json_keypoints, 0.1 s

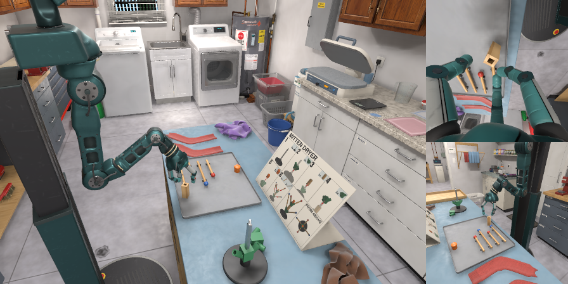R 355 -43 108, 15 13 -98, -67 74 -1, 35, tips 0 -58 153, 8 4 152, -9 5 152. Base. Camera 7 -872 834, 45 73 -52, 85 -52 1
{"arm": {"points": [336.2, -59.1, 225.8, 373.2, -63.4, 108.4, 336.3, -22.8, 108.2], "thumb": [0.0, -57.9, 152.6], "index": [7.7, 4.4, 152.0], "middle": [-8.9, 5.1, 152.4]}, "base": [0.0, 0.0, 0.000]}

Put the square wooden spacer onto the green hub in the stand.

{"arm": {"points": [333.9, -56.0, 207.9, 371.4, -59.6, 90.7, 334.5, -19.0, 90.5], "thumb": [0.0, -57.8, 152.6], "index": [7.6, 4.0, 151.9], "middle": [-8.8, 5.5, 152.4]}}
